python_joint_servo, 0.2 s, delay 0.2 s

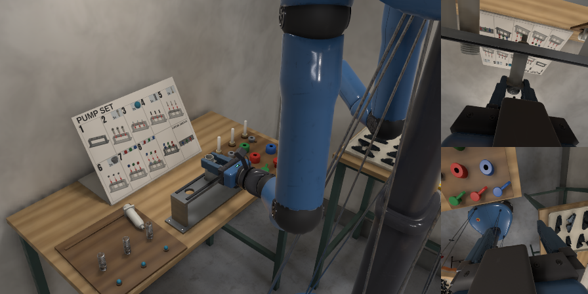R joints 31 -15 122 0 -107 -31, 300 -350 982, 0 0 -100, 0 -100 0, 94. L joints -47 -20 85 -107 -50 -60, 426 81 971, 100 0 -7, 0 100 0, 33. Torso joints 845. Base. Camera -261 859 1710, 53 -64 -55, -76 -65 2
right.servo_j([0.547, -0.259, 2.122, 0.000, -1.863, -0.547])
right.gripper.move(0.094)
left.servo_j([-0.824, -0.350, 1.482, -1.871, -0.871, -1.046])
left.gripper.move(0.033)
torso.move(0.845)
base.move(0.000, 0.000, 0.000)

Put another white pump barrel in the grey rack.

right.servo_j([0.548, -0.260, 2.123, 0.000, -1.863, -0.548])
left.servo_j([-0.829, -0.335, 1.434, -1.891, -0.885, -1.009])
left.gripper.move(0.025)
